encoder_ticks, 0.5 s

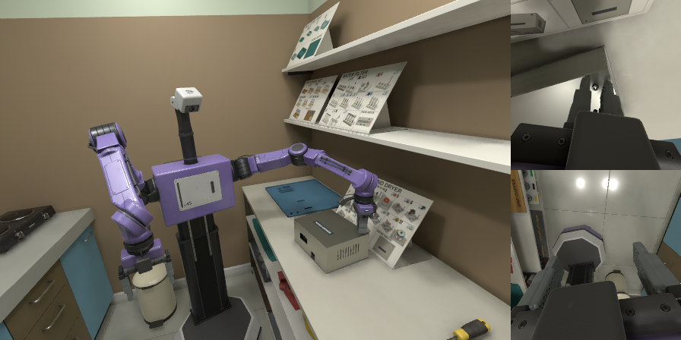R joints 156 7 4 103 7 -64 24, 500 -250 214, 0 0 -100, -1 -100 0, 94. L joints 116 58 46 62 -39 -94 78, 562 528 137, 0 0 -100, 80 -60 0, 16. Torso joints 787. Base. Camera 1103 -207 682, -85 43 -30, 47 88 -8
3826,2129,2095,3216,2131,1323,2326,94,3372,2704,2571,2751,1599,979,2937,16,787,0,0,2048

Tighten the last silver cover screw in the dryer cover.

3826,2129,2095,3216,2131,1322,2326,94,3398,2688,2518,2746,1631,999,3229,0,786,0,0,2048
